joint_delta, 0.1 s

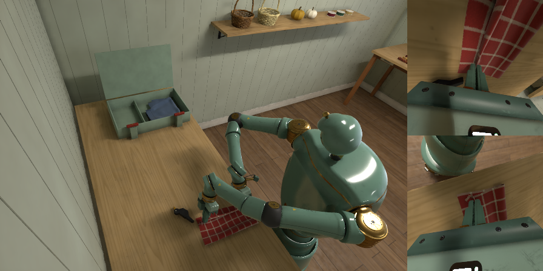R joints 84 43 -99 120 109 -68 78, 348 -72 24, -24 42 -87, -17 87 47, 2. L joints 95 -18 -114 43 119 -104 108, 562 -32 26, 13 34 -93, -25 92 31, 2. Torso joints 267. Base. Camera 785 458 1103, -22 -68 -70, -97 22 10

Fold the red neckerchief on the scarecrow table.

R505498497502499495509514 L498497500495500500498505 B500500500
